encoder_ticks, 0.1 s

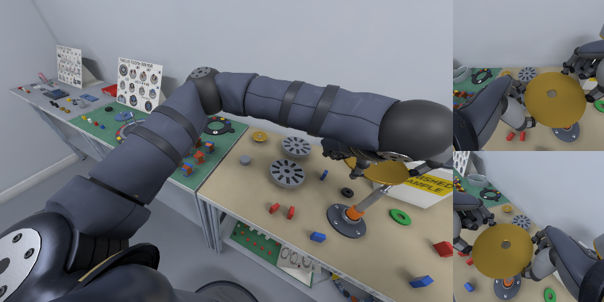R joints 128 58 -121 99 125 -49 10, 545 -208 235, -17 33 -93, 89 45 0, 32, tips 10 15 124, 14 80 125, 7 43 68, -10 41 61, -21 40 55. L joints 104 4 -85 102 63 -100 130, 494 -109 235, 18 -32 -93, -88 -48 0, 33, tips 10 -14 124, 14 -80 125, 6 -44 67, -10 -41 60, -22 -40 54. Torso joints 705. Base. Camera 124 37 522, 64 34 -69, 47 -88 0
3499,2707,666,3173,3466,1490,2158,32,10,15,124,14,80,125,7,43,68,-10,41,61,-21,40,55,3232,2088,1086,3205,2766,908,3528,33,10,-14,124,14,-80,125,6,-44,67,-10,-41,60,-22,-40,54,705,0,0,2048

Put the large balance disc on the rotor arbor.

3494,2765,669,3176,3480,1454,2086,17,15,18,124,16,75,125,7,43,67,-10,42,60,-21,41,54,3281,2007,1034,3149,2808,941,3595,19,15,-16,125,15,-77,125,6,-44,69,-10,-41,61,-21,-40,56,705,0,0,2048
